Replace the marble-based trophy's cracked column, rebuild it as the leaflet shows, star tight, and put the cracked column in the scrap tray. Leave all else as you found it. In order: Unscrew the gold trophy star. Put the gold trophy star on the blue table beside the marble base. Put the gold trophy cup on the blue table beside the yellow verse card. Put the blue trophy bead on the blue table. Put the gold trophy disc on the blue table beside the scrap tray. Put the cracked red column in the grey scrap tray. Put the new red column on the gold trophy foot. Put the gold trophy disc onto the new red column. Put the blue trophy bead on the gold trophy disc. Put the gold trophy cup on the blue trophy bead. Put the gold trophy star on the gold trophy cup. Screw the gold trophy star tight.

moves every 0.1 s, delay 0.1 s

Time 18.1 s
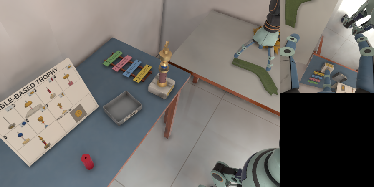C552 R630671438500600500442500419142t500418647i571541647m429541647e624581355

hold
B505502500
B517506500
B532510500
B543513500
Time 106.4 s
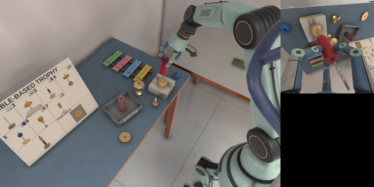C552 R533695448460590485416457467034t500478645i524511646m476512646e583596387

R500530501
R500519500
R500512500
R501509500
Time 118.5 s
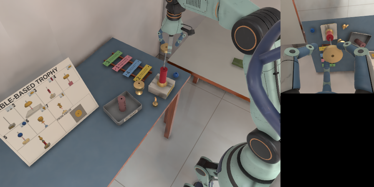C552 R534666449500600500407500464057t500465646i533517646m467517646e579591376

R500506500
R500506500
R500504500
R500502500
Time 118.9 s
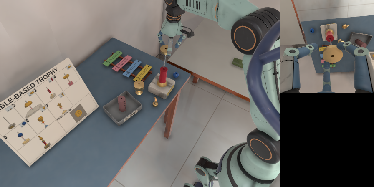C552 R534668449500600500407500464057t500465646i533517646m467517646e579591376

hold
hold
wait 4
R500504500
R500509500500501501500
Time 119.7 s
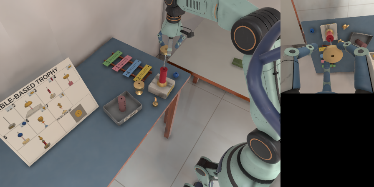C552 R534669449500600500407500464057t500465646i533517646m467517646e579592376

R501514500499501504500
R502518501497500507500
R502523501496500511500
R502527501495500514500
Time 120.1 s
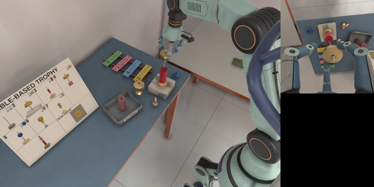C552 R534678449490599496407489465057t500465646i533517646m467517646e581592378

R502529501495500515500
R502529501495500514500
R501529500495500513500
R501528500496500512500
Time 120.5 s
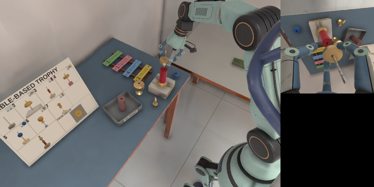C552 R534690449470595488412467467057t500465646i533517646m467517646e583594383

R501525500497500507500
R500521500
R500516499
R500510500
